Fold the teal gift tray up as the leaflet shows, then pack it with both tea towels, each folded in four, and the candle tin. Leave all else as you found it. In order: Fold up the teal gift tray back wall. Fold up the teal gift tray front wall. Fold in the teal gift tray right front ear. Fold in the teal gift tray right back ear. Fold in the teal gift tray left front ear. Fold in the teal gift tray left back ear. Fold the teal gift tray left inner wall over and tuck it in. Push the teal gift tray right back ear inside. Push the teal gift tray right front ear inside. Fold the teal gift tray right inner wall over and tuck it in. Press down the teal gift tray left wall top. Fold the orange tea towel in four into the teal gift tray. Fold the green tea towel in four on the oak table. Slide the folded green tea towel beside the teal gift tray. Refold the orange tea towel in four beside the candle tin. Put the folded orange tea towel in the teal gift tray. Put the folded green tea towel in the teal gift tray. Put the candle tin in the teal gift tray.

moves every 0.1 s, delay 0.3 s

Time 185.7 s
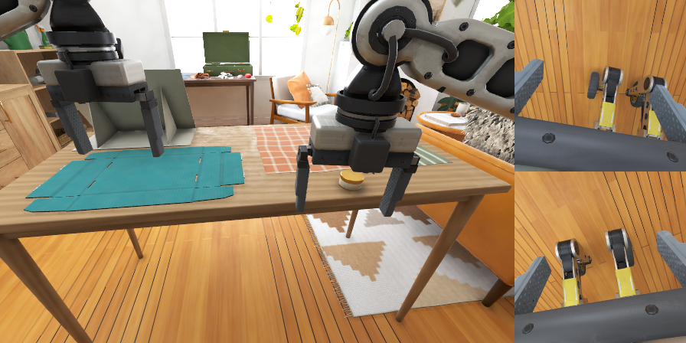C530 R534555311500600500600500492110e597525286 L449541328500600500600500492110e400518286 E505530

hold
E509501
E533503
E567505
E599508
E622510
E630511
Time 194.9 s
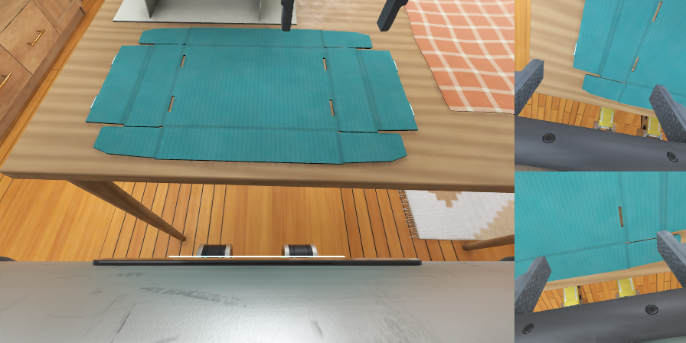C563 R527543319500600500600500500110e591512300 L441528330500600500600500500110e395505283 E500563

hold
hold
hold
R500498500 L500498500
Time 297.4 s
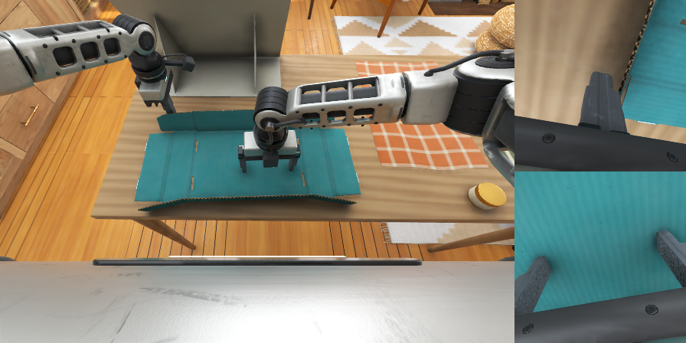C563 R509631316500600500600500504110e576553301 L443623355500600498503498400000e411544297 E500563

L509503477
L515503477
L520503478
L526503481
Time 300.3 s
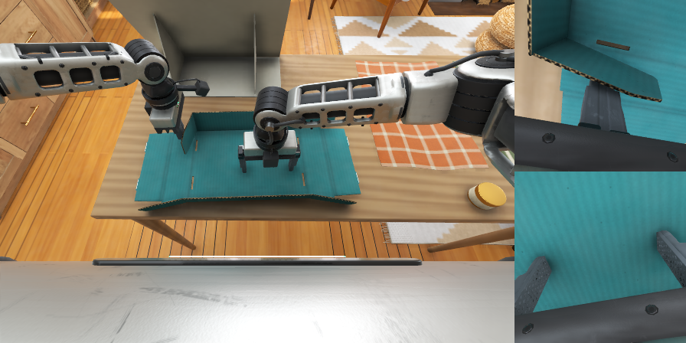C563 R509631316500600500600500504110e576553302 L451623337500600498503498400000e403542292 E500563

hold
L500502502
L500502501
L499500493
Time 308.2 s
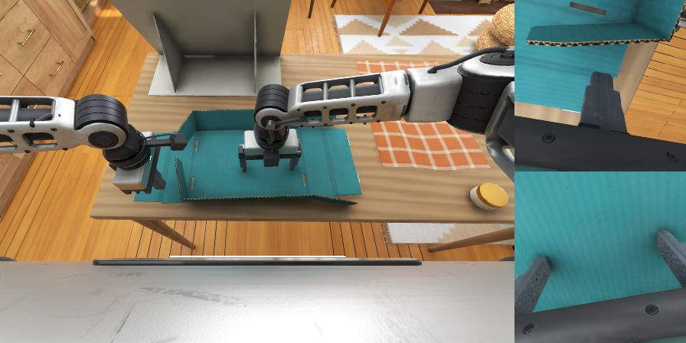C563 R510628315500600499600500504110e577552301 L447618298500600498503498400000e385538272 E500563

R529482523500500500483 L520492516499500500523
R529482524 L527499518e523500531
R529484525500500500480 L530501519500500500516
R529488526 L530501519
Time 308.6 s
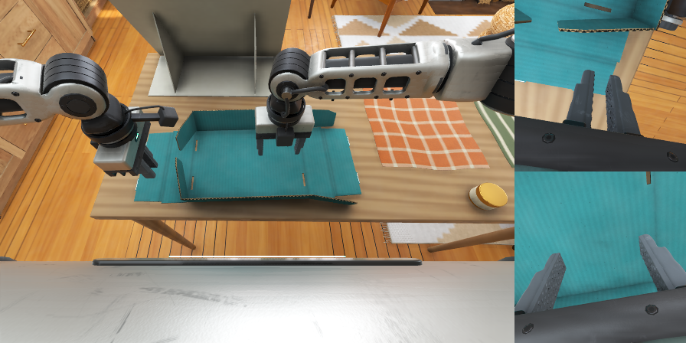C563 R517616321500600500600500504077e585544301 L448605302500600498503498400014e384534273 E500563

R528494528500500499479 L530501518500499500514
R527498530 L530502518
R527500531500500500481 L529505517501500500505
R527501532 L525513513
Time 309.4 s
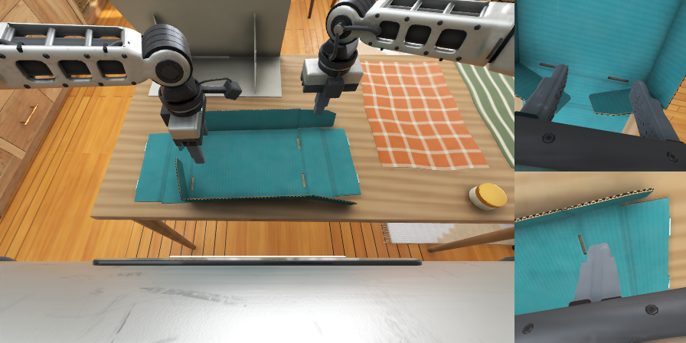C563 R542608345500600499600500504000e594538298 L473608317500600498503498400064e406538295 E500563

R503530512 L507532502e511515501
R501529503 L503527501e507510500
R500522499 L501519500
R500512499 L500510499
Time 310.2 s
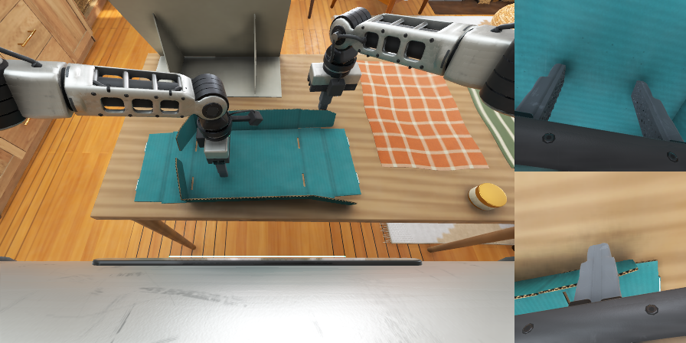C563 R548622359500600499600500504000e584545301 L481629319500600497503497400069e418549298 E500563

hold
L500500499
L500500498
hold
R500501500
hold
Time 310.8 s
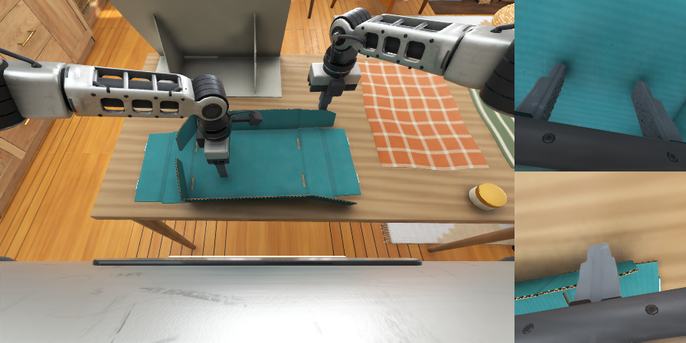C563 R548622359500600500600500504000e585545301 L481629319500600497503497400069e418549298 E500563

hold
L500503500
L500506500
L500507500
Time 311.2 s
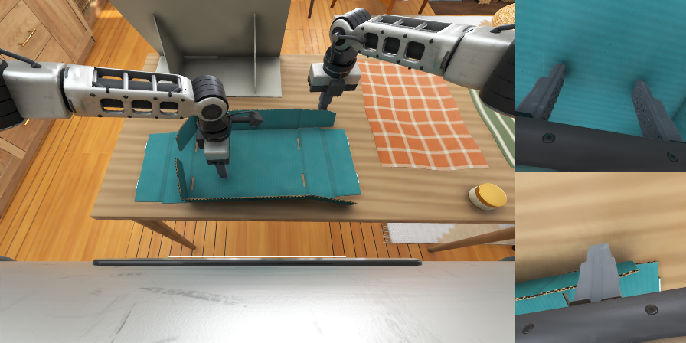C563 R549623359500600500600500504000e584545301 L481629319500600497503497400069e417549298 E500563

L500507500
L500508500
L500509499
hold
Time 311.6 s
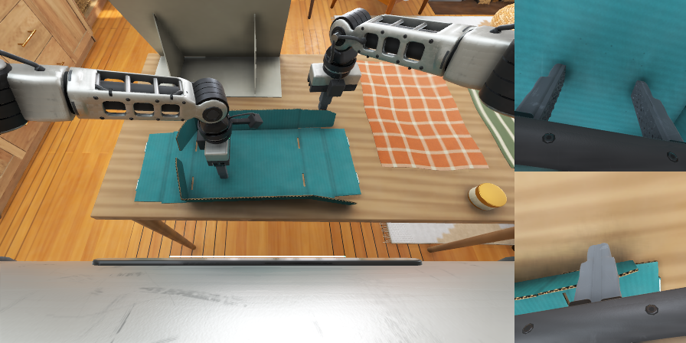C563 R548623359500600500600500504000e584545301 L481631319500600498503498400069e418550298 E500563

hold
hold
R498502495
R497503489500501500500
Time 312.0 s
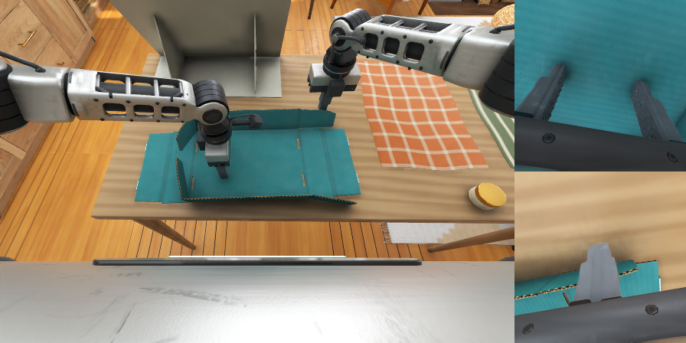C563 R548623359500600500600500504000e584546301 L481631319500600500504500400069e418550298 E500563

R498503483
R500501480
R498501477
R494502475
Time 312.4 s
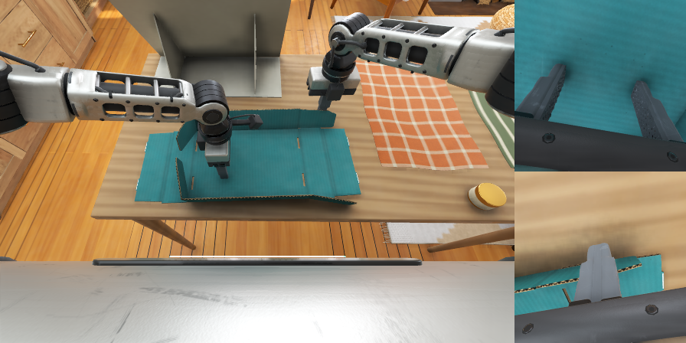C563 R548623356500600500600500503000e586546300 L481631319500600500504500400069e418550298 E500563

R487502475
R481501476
R475501479
R471502482
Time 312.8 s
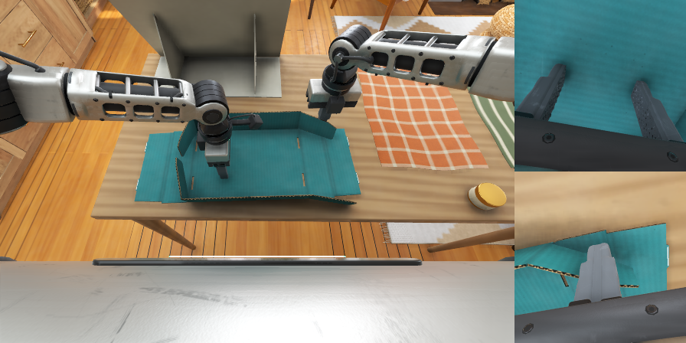C563 R546623345500600500600500503000e593545297 L481631319500600500504500400069e418550298 E500563

R472501486
R475501491
R477501497
R478501501
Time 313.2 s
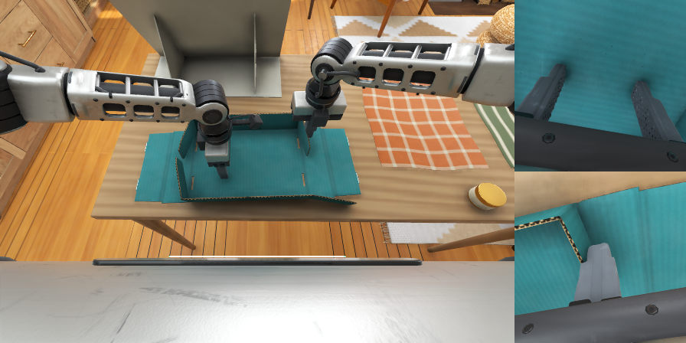C563 R535623336500600500600500503000e592546298 L481631319500600500504500400069e418550298 E500563

R480501505
R483501509
R486501511
R489501510
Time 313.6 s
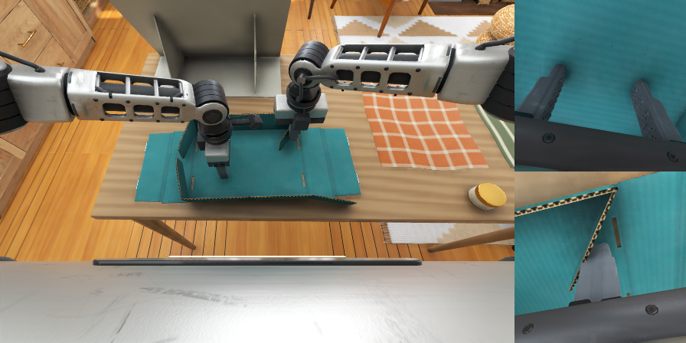C563 R525623335500600500600500503000e585547300 L481631319500600500504500400069e418550298 E500563

R493501506
R498500502
R505501497
R512501493
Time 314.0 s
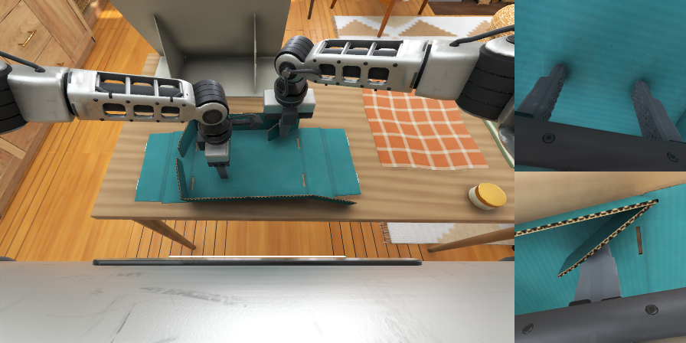C563 R520623339500600500600500503000e579548302 L481631319500600500504500400069e418550298 E500563

R521502491
R526501492
R529501498
R529501506
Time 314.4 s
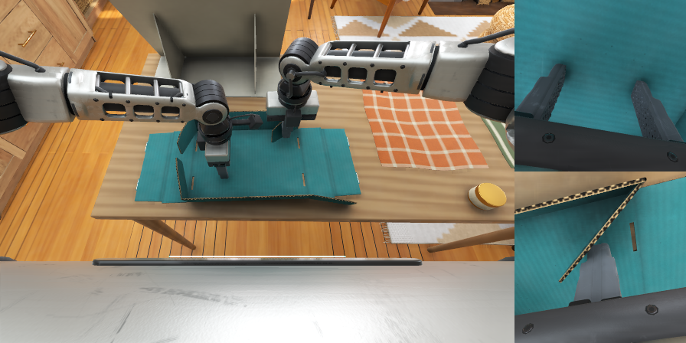C563 R523623337500600500600500503000e581548302 L481631319500600500504500400069e418550298 E500563

R530501514
R531500518
R526500519
R519500517
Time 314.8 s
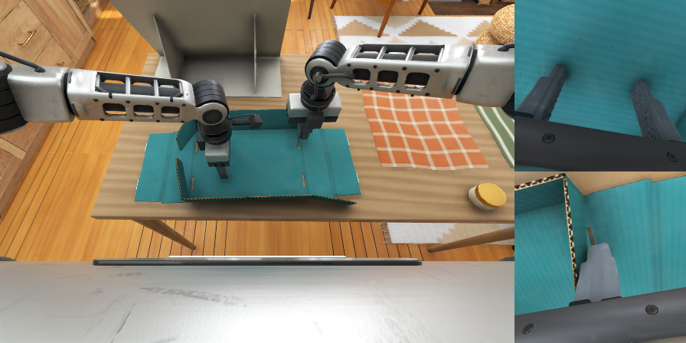C563 R535623337500600500600500503000e591546298 L481631319500600500504500400069e418550298 E500563

R511499503
R508496487
R509493472
R510491464
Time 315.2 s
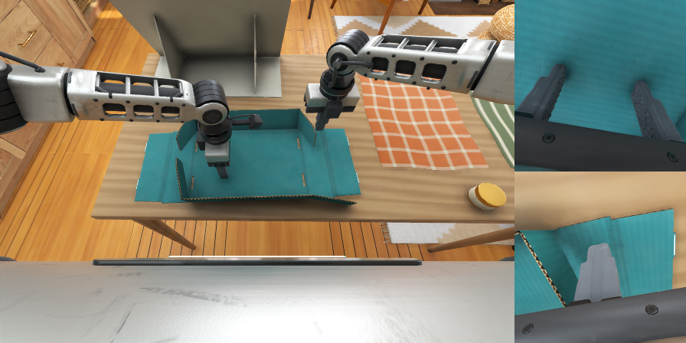C563 R545623343500600500600500503000e594545297 L481631319500600500504500400069e418550298 E500563

R509491460
R506491459
R504490459
R502489459
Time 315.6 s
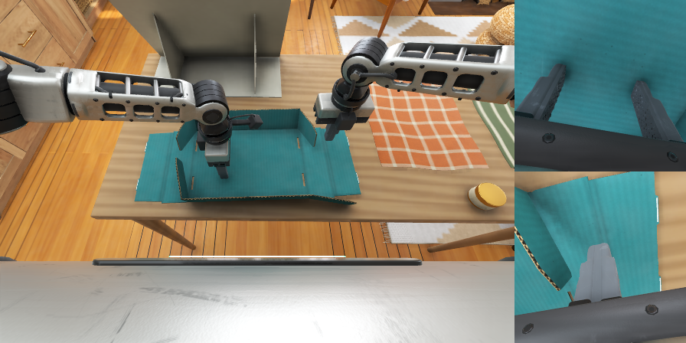C563 R549620330500600501600500503000e603543291 L481631319500600500504500400069e418550298 E500563

R501489459
R501490458
R500493458e511496487
R498497458e508498490
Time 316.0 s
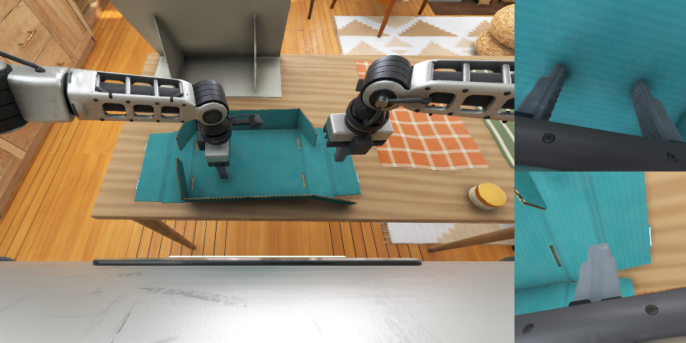C563 R551615312500600501600500503000e612541283 L481631319500600500504500400069e418550298 E500563

R496499459
R494503460
R495514471
R497525484
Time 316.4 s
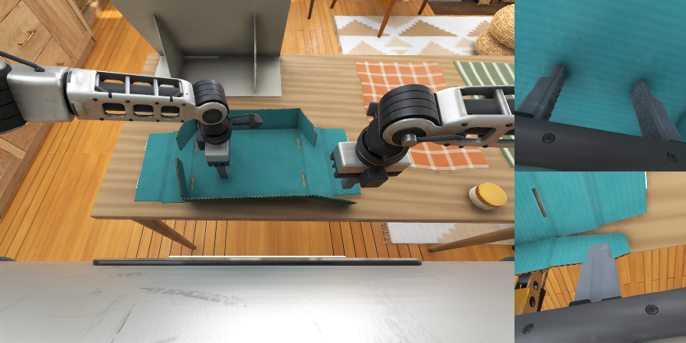C563 R550611293500600501600500503000e618539277 L481630319500600500504500400069e418550298 E500563

R499527495
R500523500 L500509499
R500513501
hold
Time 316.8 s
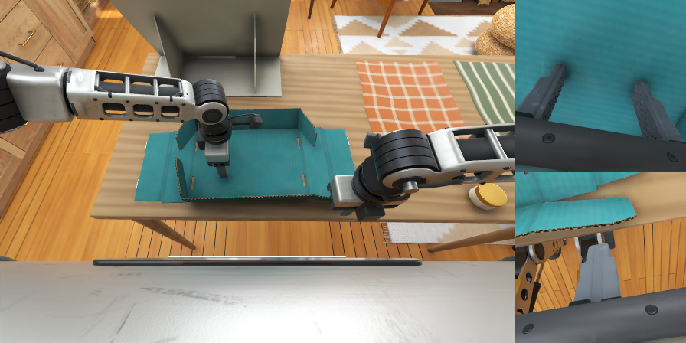C563 R548618282500600500600500503000e618543275 L481630319500600500504500400069e418550298 E500563

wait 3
R500501502
R500501503
hold
hold
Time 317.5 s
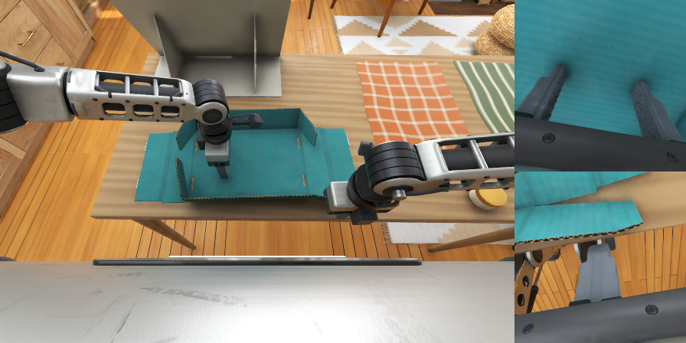C563 R549623283500600500600500503000e617546275 L481630319500600500504500400069e418550298 E500563

hold
R501503506
R503505512
R504503518
R504501522
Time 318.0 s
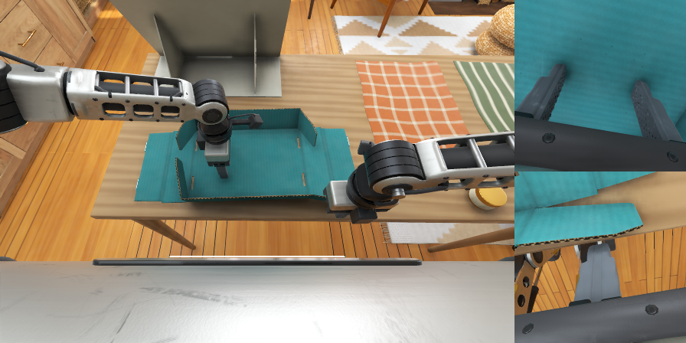C563 R549623283500600500600500503000e617546276 L481630319500600500504500400069e418550298 E500563

R502501525
R498501527
R493501528
R487502527
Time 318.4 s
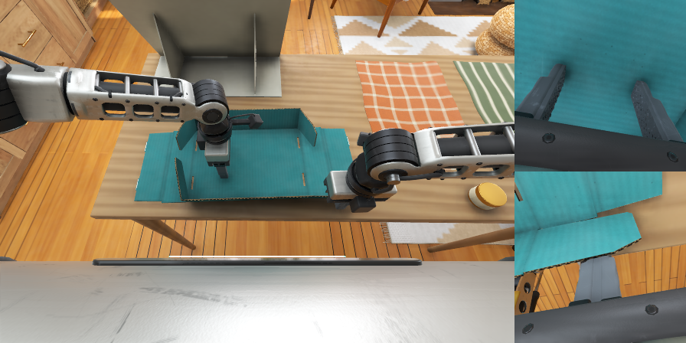C563 R550624290500600500600500503000e617545276 L481630320500600500504500400069e418550298 E500563

R481502524
R477502521
R474502517e476503521
R473502513
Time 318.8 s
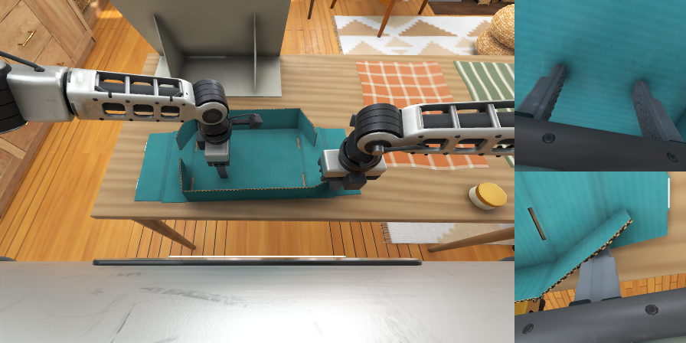C563 R547624301500600500600500503000e612545282 L481630320500600500504500400069e417550298 E500563

R475502509
R477502506
R477502502
R477502498
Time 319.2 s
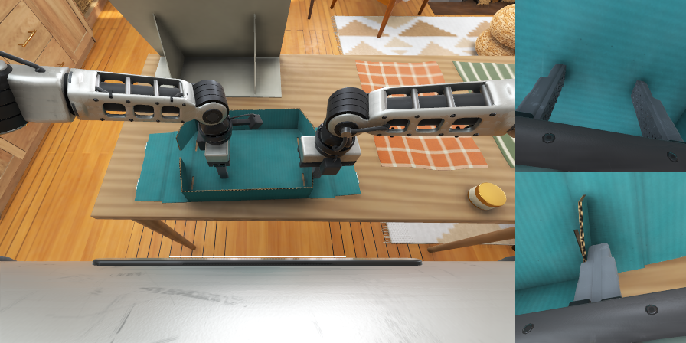C563 R537624308500600500600500503000e603547290 L481631320500600500504500400069e418550298 E500563

R481502494
R484502492
R486501490
R489501490
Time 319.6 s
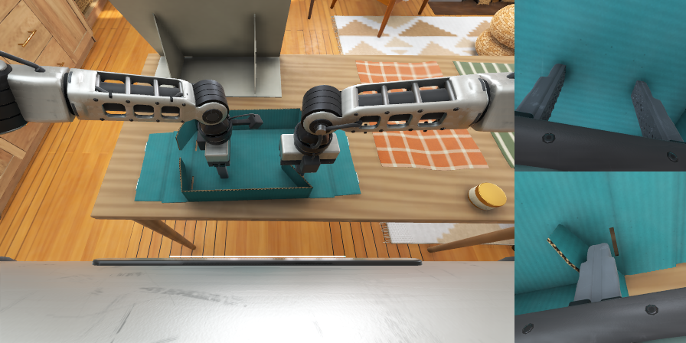C563 R527624309500600500600500503000e595549295 L481631320500600500504500400069e418550298 E500563

R493502493
R499502499
R505502506
R512501512
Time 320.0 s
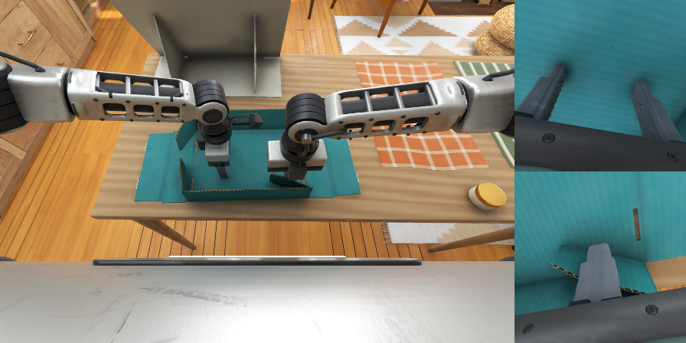C563 R521624305500600500600500503000e590551297 L481631320500600500504500400069e418550298 E500563

R521502514
R527502513
R531503505
R532503497
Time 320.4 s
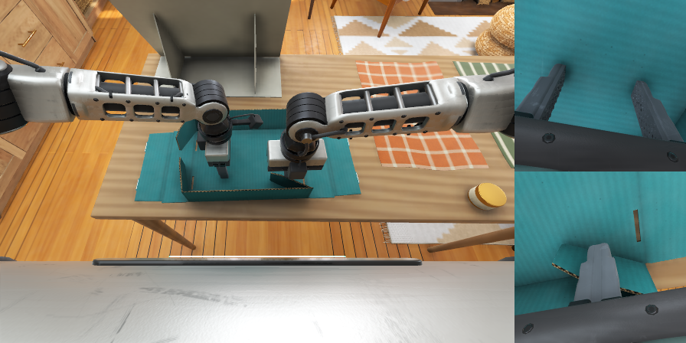C563 R522624306500600500600500503000e592551296 L481631320500600500504500400069e418550298 E500563

R534503490
R534504485
R529504483
R520505483
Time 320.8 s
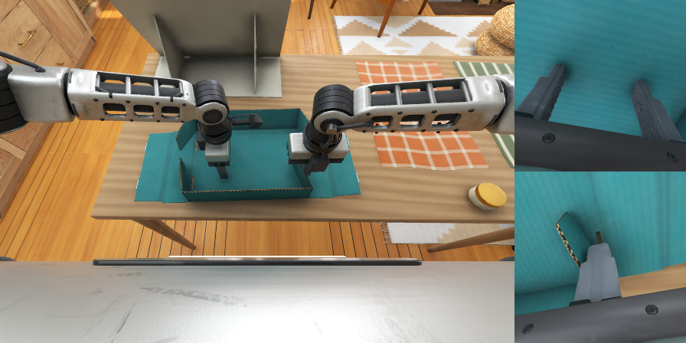C563 R534624309500600500600500503000e601548291 L481631320500600500504500400069e418550298 E500563

R510504489
R504504495
hold
hold
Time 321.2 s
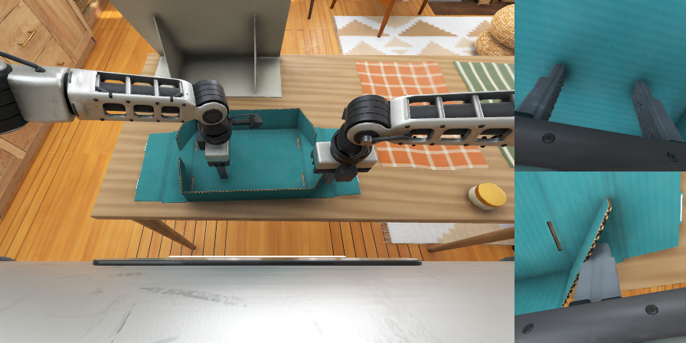C563 R545624303500600501600500503000e611545283 L481631320500600500504500400069e418550298 E500563

hold
R501501499
R502498500
R504494502
